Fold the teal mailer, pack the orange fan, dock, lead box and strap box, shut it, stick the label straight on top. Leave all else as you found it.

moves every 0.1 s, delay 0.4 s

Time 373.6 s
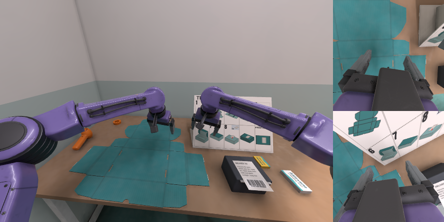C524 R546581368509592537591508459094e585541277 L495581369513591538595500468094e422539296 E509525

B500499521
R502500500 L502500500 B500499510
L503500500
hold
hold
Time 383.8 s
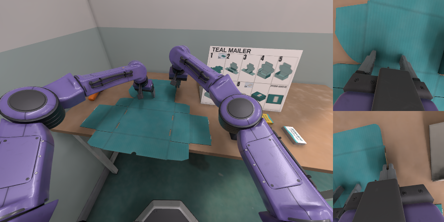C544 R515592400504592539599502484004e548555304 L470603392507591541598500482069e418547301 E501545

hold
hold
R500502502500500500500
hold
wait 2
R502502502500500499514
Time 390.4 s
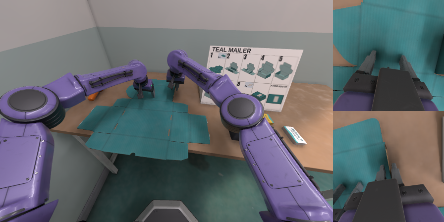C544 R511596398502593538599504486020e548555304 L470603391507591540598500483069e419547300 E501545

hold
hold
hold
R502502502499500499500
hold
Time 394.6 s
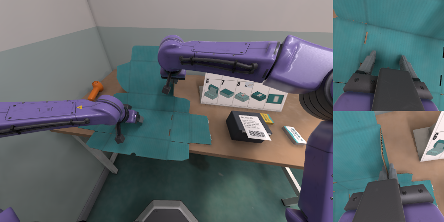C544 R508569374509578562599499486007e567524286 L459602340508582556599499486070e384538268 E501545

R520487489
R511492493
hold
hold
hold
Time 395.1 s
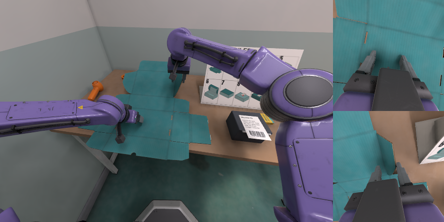C544 R515572382507590543599500485045e563533294 L459602340507582556599500487070e385537269 E501545

hold
hold
hold
R499502503
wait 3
R500501501
Re502503502
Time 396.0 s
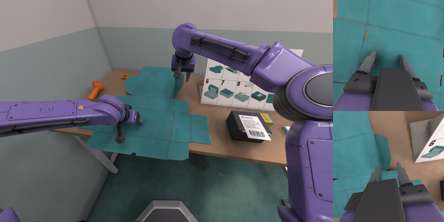C544 R518570380507590543599500485045e566531293 L459602340507582556599500487070e384538269 E501545

hold
hold
R506509502500500506500
R513517501501500513460
R519524501503500519460
R521526501504500522475
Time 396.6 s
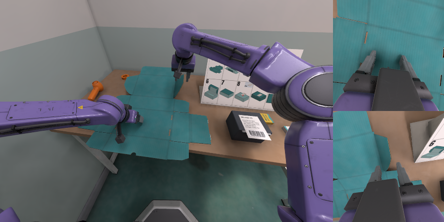C544 R518570380507590543599499485045e567532293 L459602340507582556599500487070e384537269 E501545

R520527500504500522500
R519528500503499522500
R513531501503499522500e548529492
R505535503503500522500e540533495
R493538505504501522500
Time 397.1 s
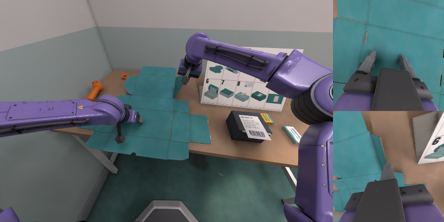C544 R523576380491589545597517485000e581534291 L459602340507582556599500487070e384538269 E501545

R482540506504500522500
R473534506503499522500
R468527506501498523500
R464517505499497522500
R462511506497495521500
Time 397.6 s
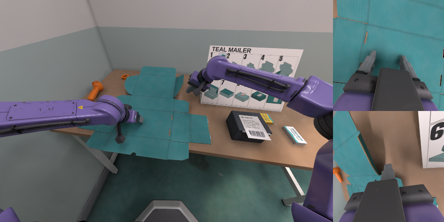C544 R528589381464579550587548487000e600545288 L459602340507582556599500487070e384538269 E501545

R462505506496493518500
R465500504495491515500e488531516
R475488497494490511500e492521510
R484475487493489507500e497510504
R488464477491487505500
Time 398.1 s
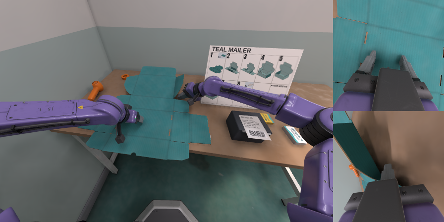C544 R515600383440563549568573490000e602557292 L459602340507582556599500487070e384538269 E501545

R489461471490485503500
R490463465489485502500
R489469459490486500500
R489478452492489498500
R488488447494493496500e513488488
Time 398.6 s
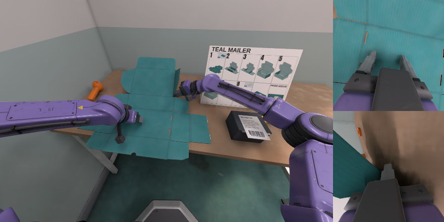C544 R506594380425556534557582492000e599564296 L459603340507582556599500487070e384538269 E501545

R488500446496496494500
R489511449497498492500
R492519457497499492500
R494523466498499493500
R495524473498499494500
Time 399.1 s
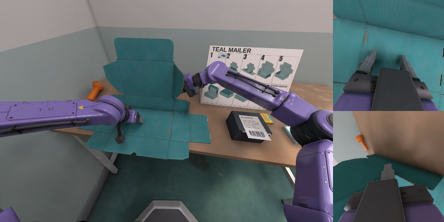C544 R503583362421559513559581492000e602559293 L459603340507582556599500487070e384537269 E501545

R496522478499499495500
R496517484
R497513492
R498504507e495504506
R500494521498498499500
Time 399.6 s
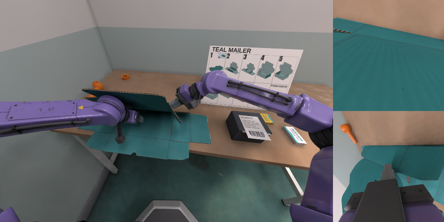C544 R500588345427567511566574490000e606556288 L459603340507582556599500487070e384537269 E501545

R502487534498499500500
R504485543499500502500
R505489547
R505491545501500502500
R505497542501500502500e482509515
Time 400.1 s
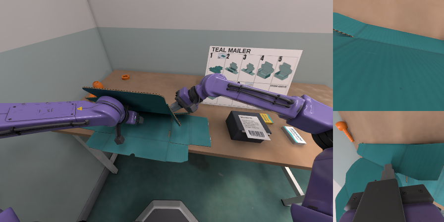C544 R500589344428569510568573491000e607556289 L459603340508582557599500485070e384538269 E501545

R505503540501500503500
R506509535
R508514529500501500500
R514518520501502496500
R523521513502503491500
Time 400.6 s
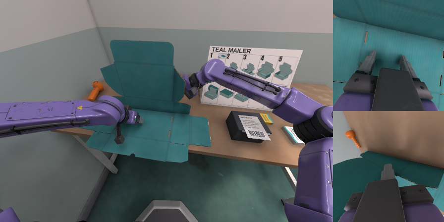C544 R502584360426567510566574491000e599556294 L459603340508583556599500485070e384538269 E501545

R535524504503505486500
R544526496505507483500e524492483
R550528489507508482500
R552529486508509483500
R547526486508508485500
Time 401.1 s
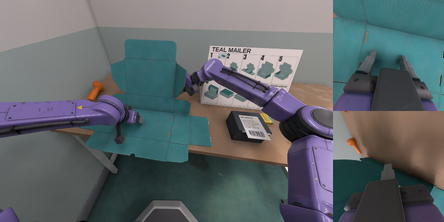C544 R507589370428568511568573491000e596559297 L459603340508583555599500485070e384538269 E501545

R538522489506506488500
R523514494
hold
R503503501
hold
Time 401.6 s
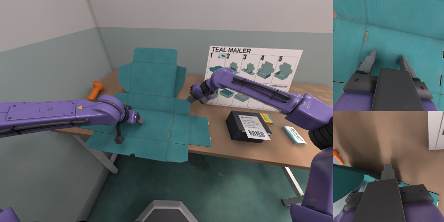C544 R527599366448581526582556488000e608556287 L459603340508583555599500485070e384538269 E501545

hold
R499502502500500500500
hold
hold
hold
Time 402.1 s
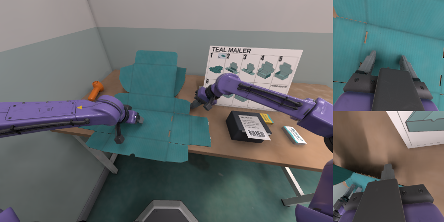C544 R533602364453583530585552488000e612555283 L459603340508583555599500485070e384538269 E501545

hold
R500502503
R501503503
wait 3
R496500494500502500500
R492497485e505497493
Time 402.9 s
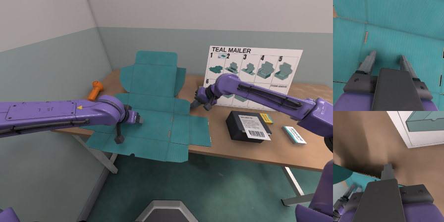C544 R533602364453583531585552488000e612556283 L459603340508583555599500485070e384538269 E501545

R486490476500502500500e506495491
R482484472499501499500
R475481471
R467483471
R459486477499500497500
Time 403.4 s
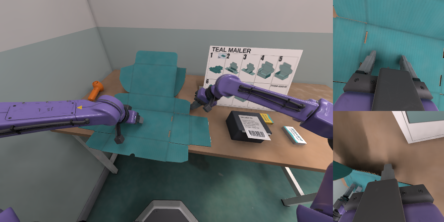C544 R531602361454583532584552487000e612555282 L459603340508583555599500485070e384538269 E501545

R457488484499500495500
R453494491e467479520
R452500496e466485521
R453507503499500499500e466492523
R457511509
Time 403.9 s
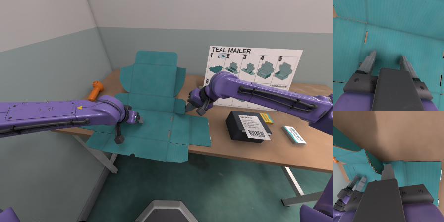C544 R520594349456584532586550486000e612549280 L459603340508583555599500485070e384538269 E501545

R466514516499500499500
R476516520
R484516522499500498500
R487515520
R491511515500500498500
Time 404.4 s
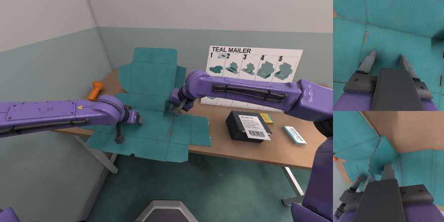C544 R501594348460586531587546485000e597542289 L459603340508583555599500485070e384538269 E501545

R496506508
R505496497
R513486488500500499500
R523480482499500497500e521491484
R529480483499500495500
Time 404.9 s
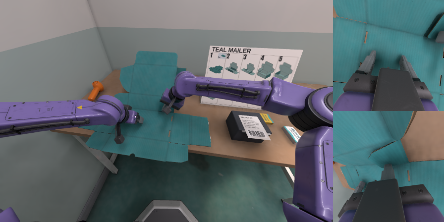C544 R495599355462587530589544485000e587543295 L459603340508583555599500485070e384538269 E501545

R535486488498500494500
R538492491498500493500 L500511503
R540493484498500492500 L499501506496500501500
R540489474499500490500e525492475 L496492512494502501500
R537481461499500489500e524488469 L487489528490502502500e506500509
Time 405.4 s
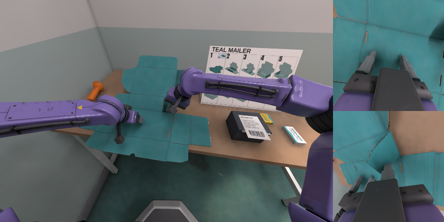C544 R502593349465589531590541485000e592541291 L459603340508583556599500485070e384538269 E501545

R533476453500500489500e522486467 L478490541486501502500e510502517
R527476454500500490500e517486469 L471495549482500503500e517503526
R521481462500501492500e513489474 L470498551481500503500e522503531
R514489477499501494500 L473499545483500503500e523504530
R507495489 L478499536487500502500
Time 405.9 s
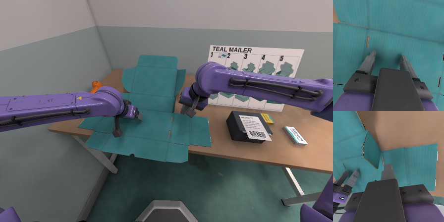C544 R518587338476592530594529485000e603537280 L457600344508587548599500483070e385537269 E501545

L486499522492500501500
L493500511497500501500
R500500499
L500500500
hold
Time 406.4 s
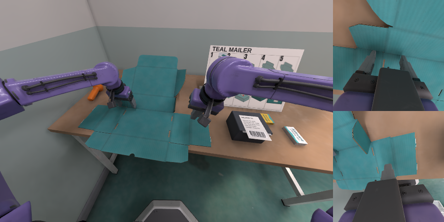C544 R525581326485594530596521484000e608533270 L446599362505597526599500483070e393539280 E501545

hold
hold
hold
R500499498
hold
R500499498
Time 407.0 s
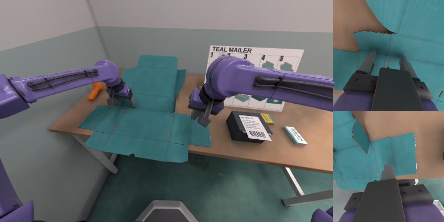C544 R525581326485594530597520484000e608533270 L445599364504597524599500483070e395539282 E501545

hold
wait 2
B492500499
B478500498
B465500497
R500497495 B464500497
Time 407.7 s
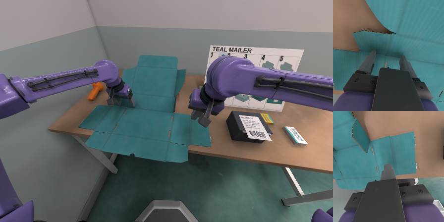C544 R525581325485594530597520484000e608533270 L445599364504597524599500483070e395539282 E501545

B474500497
hold
hold
hold
hold
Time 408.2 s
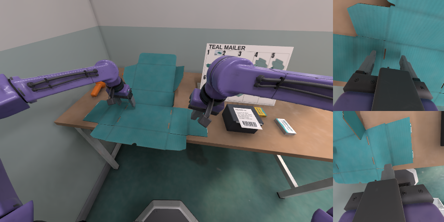C544 R525580325485594530597521484000e608533273 L445599365504597525599500483070e395539285 E501545

hold
hold
hold
hold
hold
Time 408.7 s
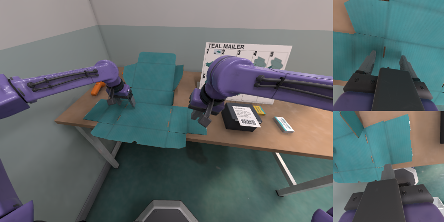C544 R525581325485594530597520484000e608533270 L445599364504597524599500483070e395539282 E501545

R489503487501500498500 L515503497498500500500
R477506475503500495500 L530507495496499501500
R464510461505500492500 L541509494494499501500
R458512454505500491500e458466501 L539509494494499501500
R453517453505500491500e448466503 L527509496
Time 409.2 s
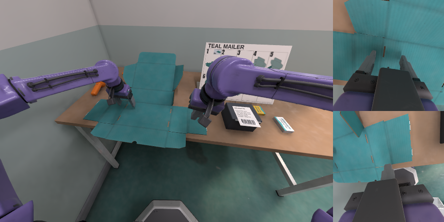C544 R525581325485594530597520484000e608533270 L445599364504597524599500483070e395539282 E501545

R450522457504500491500e439468505 L514510497
R449532468503500492500e431475510 L504511499
R448540479502500494500e426484515 L500511500
R449547488501500495500e425495519 L499510500
R450550495501500496500e426504519
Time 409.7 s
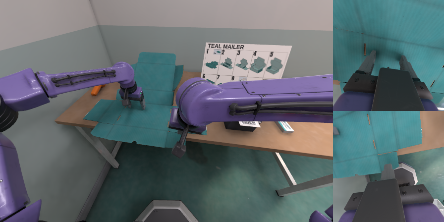C544 R510586309496593536598510484000e595522270 L459603362502598517599500484070e405537288 E501545

R456545498500500497500e436510516
R465536501500500498500e450512512
R479518508e475509509
R492499517e495506506
R499479520e511500502
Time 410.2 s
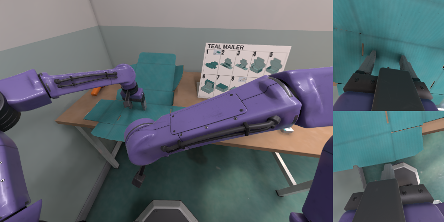C544 R489603301505592539599501484000e564515276 L459604363503598518599500484070e405537289 E501545

R502466520e517497498
R502459523e518496497
R503460531e517498499
R505465540e514502503
R506473544e512505507
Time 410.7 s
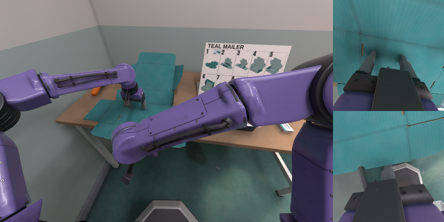C544 R482606305507592538599499484000e553518280 L459604363503598518599500485070e405537289 E501545

R507484548e508509512
R508494550e505512515
R508507549e503516518 L499510499
R508516546e501518519
R506524539e500518518
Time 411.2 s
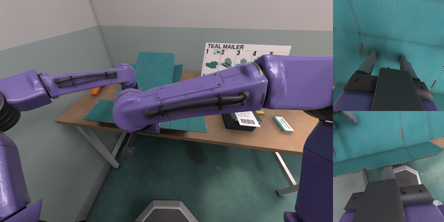C544 R484591317506592538599500484000e559518280 L459604363503598519599500485070e405537289 E501545

R505525531e499516515
R503519520
R502510509
R500498496
R498487482
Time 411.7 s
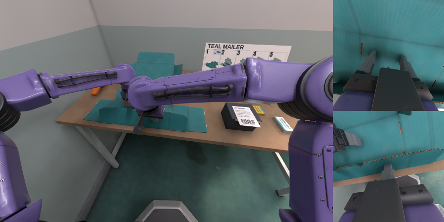C544 R486595335506592538599500484000e560524287 L460604363503598518599500485070e405537289 E501545

R496480463e503481482
R496480448e505479478
R506492443499499502500
R519504446497499504500
R531512460493499510500
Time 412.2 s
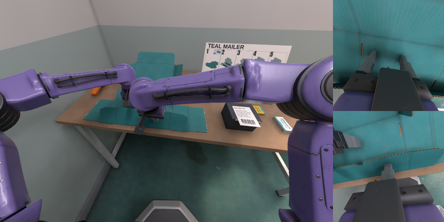C544 R487594333506592539599500484000e560524287 L460604362503598518599500485070e405537289 E501545

R535513474490498515500e566515499
R536513485487498518500e576529504
R536513490487497520500
R538512492487497520500
R539512494488497518500
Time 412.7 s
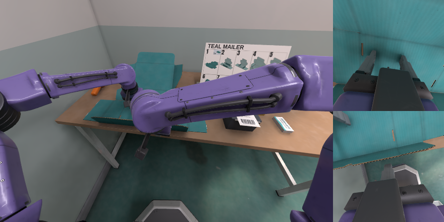C544 R492593313499593536599506485000e569518279 L460604363503598518599500485070e405537289 E501545

R538511498491498513500
R533510503e541533485
R522506505
R511503504499500500500
hold
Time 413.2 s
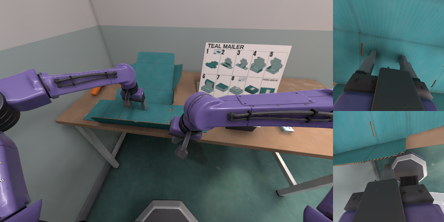C544 R508598308472594519594531486000e601532278 L459604363503598518599500485070e405537289 E501545

hold
hold
hold
hold
R499500503
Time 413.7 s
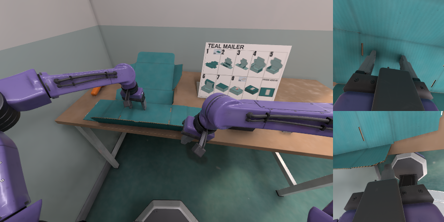C544 R516599309468593516593534486000e612541273 L460604363503598518599500485070e405537289 E501545

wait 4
R503498515500499502500
R505496530500497503500
R503494545501497506500
R497494550501498507500e495511515
R487493550501500506500e486506521
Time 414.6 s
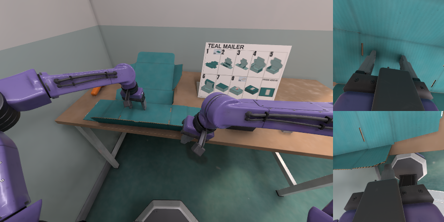C544 R515599310468593516593534486000e612541274 L459604363503598518599500485070e405537289 E501545

R479492548e477500526
R469494541e467494529
R462497534e462492529
R456502522e461493526
R455506511e463494522
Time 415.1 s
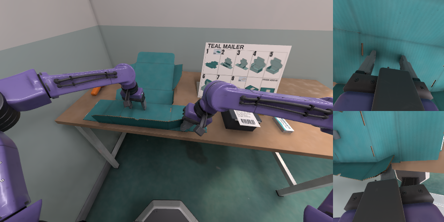C544 R515597326461591515590541489000e611545278 L459604363503598518599500485070e405537289 E501545

R460508498
R467508490
R474508484
R479508484
R485506489
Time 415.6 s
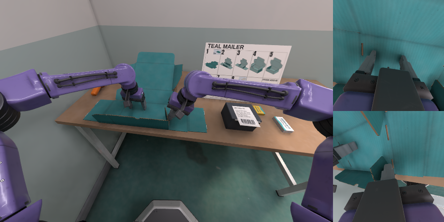C544 R500596338460590515590542488000e595542290 L459604363503598518599500485070e405537289 E501545

R494503496
R506497506
R518492514e513506497
R528489518500500499500e518507495
R533488516499500498500 L499507500499501500500
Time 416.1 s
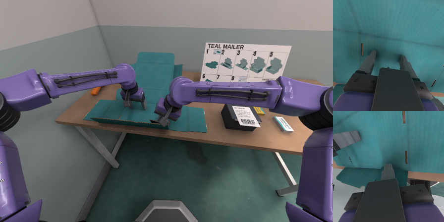C544 R489599333460590516590542488000e588539292 L460604363503598518599500485070e405537289 E501545

R536491509499500496500 L499494500499504500500e496501498
R537491502499500493500 L497480499500508500500e494499495
R533483503499500490500 L487471497502514499500e483500489
R525470509500500488500 L476470493503518499500e472503483
R512457519500501486500 L465481490503522499500
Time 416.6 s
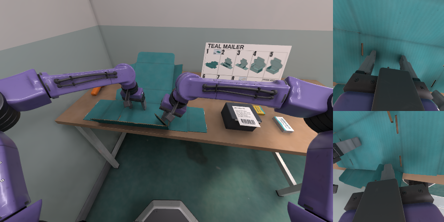C544 R496596337461591516590541488000e592541290 L459604362503598518599500485070e405537289 E501545

R497454526501501485500 L458491489503523499460
R478462528500501483500e437476512 L456497489503524498460
R462476525499500482500e421484516 L456499487503524498460
R450494520499500483500e413495518 L456501487503523499471
R447511517499500484540e415506515 L455503486503523499500
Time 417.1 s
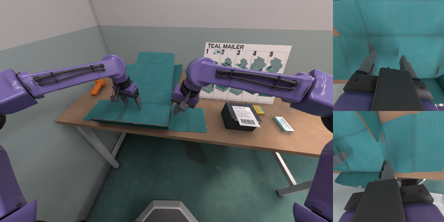C544 R508587340473595516595529488000e594536286 L453595360507598519594500466070e397538284 E501545

R455530514500500489540e435516514 L454507485503523499500
R467544512500500493540e456521513 L454509484503524499500
R479547510500500498534e477521512 L455511483503524499500
R487541508e488517510 L456510482503523499500
R493526504e496511506 L460509480502523499500
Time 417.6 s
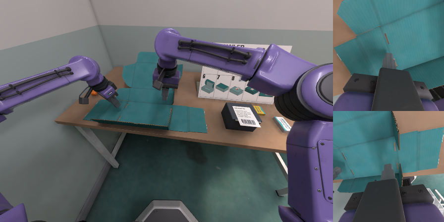C544 R495578350496599514599506487005e564530292 L435594355516597520577500436000e382547273 E501545

R497513501 L465508476502523499500
R499504500501500500500 L476505472503524500500
L485503467503524499500
L492501464503524499500
L496500463503523499500
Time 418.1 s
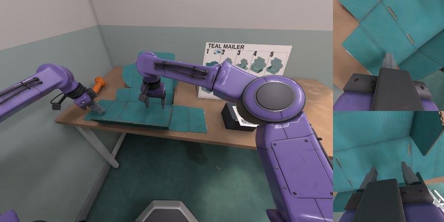C544 R485594354502599513599500487070e551538296 L416598348525595518551503414000e372559261 E501545

L503499465503523499500
L512500469502523499500
L524500477502520499500
R501500500 L530500486501516499500
L525499493501510500500
